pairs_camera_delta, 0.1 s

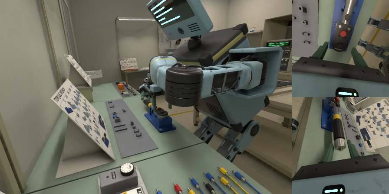R -5 24 1017, -10 64 -76, -68 -60 -42, 43. L 85 54 751, 5 96 28, 94 -15 31, 74. Base. Camera 368, -6 -96 -28

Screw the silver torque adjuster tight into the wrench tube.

R: position x=+0 y=+0 z=+0 rotation rx=+0.0 ry=+0.0 rz=-0.1 | L: position x=+0 y=+5 z=+1 | base forward=+0 left=+0 turn_left=+0.0
